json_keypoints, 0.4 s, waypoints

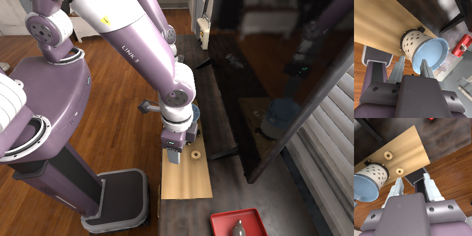R 430 -227 1125, 0 1 -100, -42 -91 -1, 51. L 461 36 1089, 11 -40 -91, 25 -87 41, 40. Base. Camera 396 -478 1540, 9 66 -74, 99 -14 -1
{"right": {"points": [429.4, -227.3, 1245.3, 444.4, -194.2, 1125.5, 414.6, -258.9, 1125.0]}, "left": {"points": [447.1, 83.5, 1197.9, 468.3, 9.5, 1101.0, 453.0, 62.1, 1076.1]}, "base": [0.0, 0.0, 0.000]}

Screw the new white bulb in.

{"right": {"points": [429.0, -226.8, 1245.5, 444.1, -193.7, 1125.8, 414.3, -258.4, 1125.3]}, "left": {"points": [446.5, 131.5, 1245.2, 469.2, 53.1, 1150.5, 451.4, 114.4, 1121.4]}, "base": [-0.1, 0.0, 0.000]}
